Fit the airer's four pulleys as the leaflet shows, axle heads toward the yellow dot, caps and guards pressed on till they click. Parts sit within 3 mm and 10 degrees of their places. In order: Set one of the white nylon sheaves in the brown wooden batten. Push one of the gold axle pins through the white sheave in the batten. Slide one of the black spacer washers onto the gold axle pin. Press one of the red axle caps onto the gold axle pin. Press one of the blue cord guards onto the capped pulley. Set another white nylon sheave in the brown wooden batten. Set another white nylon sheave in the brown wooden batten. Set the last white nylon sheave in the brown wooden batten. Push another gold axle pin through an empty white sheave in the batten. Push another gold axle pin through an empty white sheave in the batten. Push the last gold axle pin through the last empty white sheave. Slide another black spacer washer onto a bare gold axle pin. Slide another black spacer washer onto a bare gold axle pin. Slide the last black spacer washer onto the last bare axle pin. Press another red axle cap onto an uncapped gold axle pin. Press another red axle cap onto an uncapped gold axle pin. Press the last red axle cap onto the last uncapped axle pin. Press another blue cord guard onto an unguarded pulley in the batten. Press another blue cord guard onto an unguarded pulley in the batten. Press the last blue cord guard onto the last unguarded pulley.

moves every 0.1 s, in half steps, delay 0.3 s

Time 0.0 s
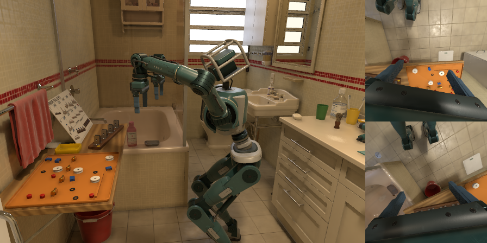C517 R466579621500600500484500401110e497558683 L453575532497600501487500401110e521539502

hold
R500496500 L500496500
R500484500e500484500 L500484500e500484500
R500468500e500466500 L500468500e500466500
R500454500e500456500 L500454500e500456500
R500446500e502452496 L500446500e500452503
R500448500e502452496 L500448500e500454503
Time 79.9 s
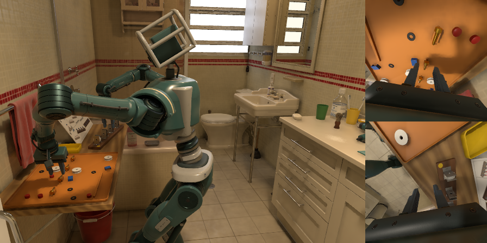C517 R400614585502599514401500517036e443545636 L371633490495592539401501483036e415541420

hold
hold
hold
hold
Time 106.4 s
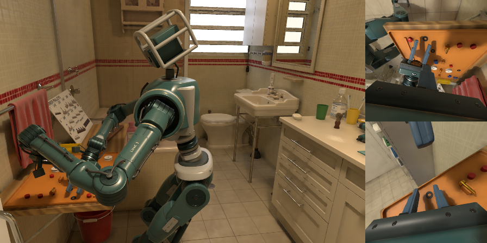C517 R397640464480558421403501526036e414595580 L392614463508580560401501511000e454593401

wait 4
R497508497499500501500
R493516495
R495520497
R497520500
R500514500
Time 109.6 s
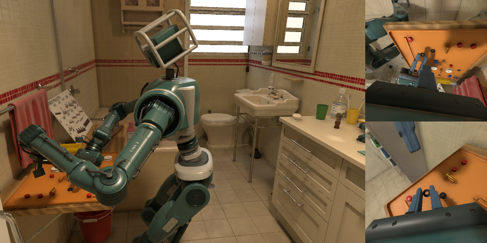C517 R396634476469564429409501541019e414594588 L392614463508580560401501511000e454594401

R493492549515534489500
R492492551513534488500
R492492551512534486500
R491494553514534485500
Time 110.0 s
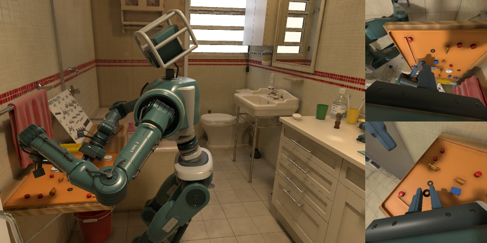C517 R395632487458573446422501563019e414593590 L392614463508580560401501511000e454593401

R491494553512534486500
R494494554511536485500
R496494555509534484500
R496494555509534484500
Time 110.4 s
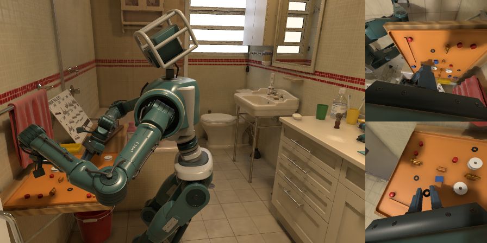C517 R394631498454582465440501580019e413592590 L392614463508580560401501511000e454593401

R493494555507534483500
R491494553507534483500
R491496553505534482500
R491496553504534483500
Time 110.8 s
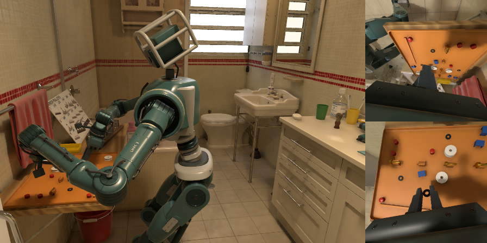C517 R393629510457589482463501593019e413591592 L392614463508580560401501511000e454593401

R493496555502536482500
R494496554501534483500e500482527
R493498552500534482500e498472534
R490498552500534482500e498468534
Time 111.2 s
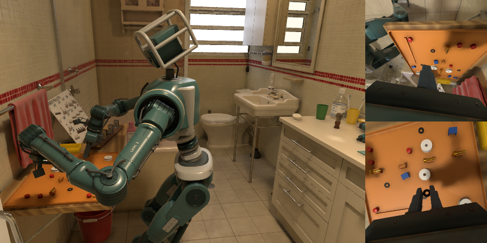C517 R391628521466594495488501599019e414591596 L392614463508580560401501511000e454593401

R490496552498534483500e502472536
R493494552498534483500e507482537 L500500503
R494494551495534483500 L499500517
R496494549494534481500 L497500535
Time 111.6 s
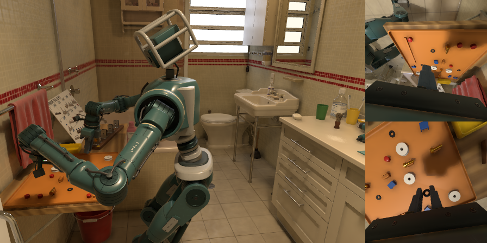C517 R390627532479598502513501599019e414586603 L392614463508580560401501511000e454594401

R496492552492534483500e515484543 L492504566
R496492555494534484500e516476548 L491508594
R494490556492534485500 L487506611
R493490555489534485500 L484502617
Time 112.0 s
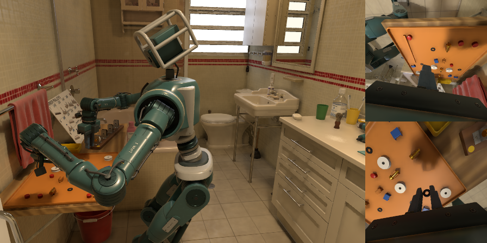C517 R389626543493600502538501592019e416584611 L392614467508580560401501511000e452595403

R493492552489534485500 L482502615
R492496551489534485500 L485502613
R494496551488534487500 L487504608
R494494554486534488500 L489506604
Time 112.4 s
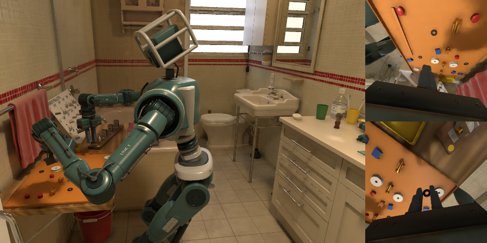C517 R388623554504600496560501580019e420581621 L389615489508580559401501511000e439602414

R494494554486534491500 L489504604
R493494549486534491500 L487502608
R492492551484534491500 L484504611
R491492553484534491500 L484506611
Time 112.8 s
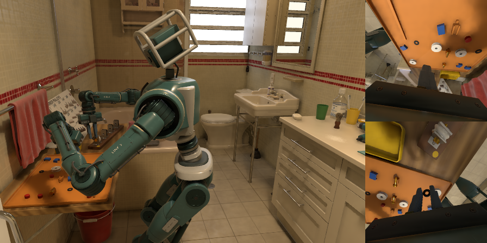C517 R386622565512598485579500562019e427582629 L386616512508580559401502511000e427605430

R493494555483534493500 L487504611
R494496554485534495500 L490504609
R494496554482534495500 L489506607
R494494554482534495500 L486510604
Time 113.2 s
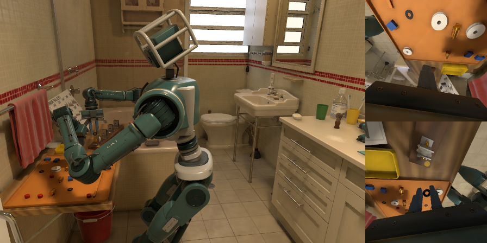C517 R385621576513595471592500540019e435582638 L383617536508580559401502511000e418605448

R494494554483534496500 L489508607
R496496549485532498500 L493504603
R498498531490520501500 L497502565
L496500522
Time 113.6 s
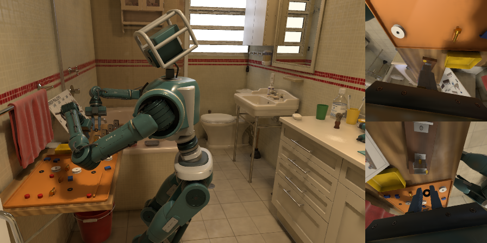C517 R383619588507590456599500515019e444582645 L380618559508580559401502511000e414602468

hold
R501500499
R501502504499502499500 L500502506
R499506523493512501500 L496506541
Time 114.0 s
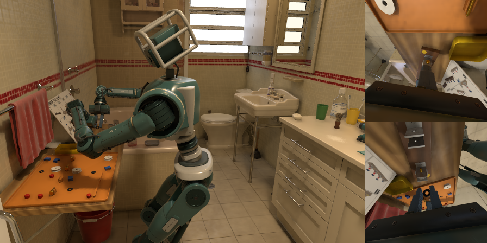C517 R383619595500586449600500500019e451581649 L380619574508580559401501511000e413599480

R495514539487524501500 L492512572
R495524537490520501500 L494522562
R496528517494510500500 L494530529
R497520503 L496522504
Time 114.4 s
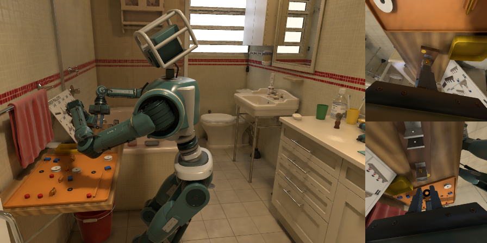C517 R383619596498585447600500497019e453581650 L379620576508580560401501511000e413598483

hold
hold
L500500500
hold
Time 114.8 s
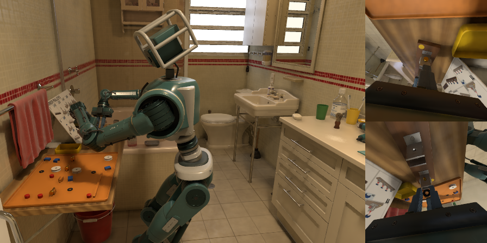C517 R382624601493582443599500487019e457581652 L378624585508580560401501511000e414596491

hold
L500500503
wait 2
L500500500
hold
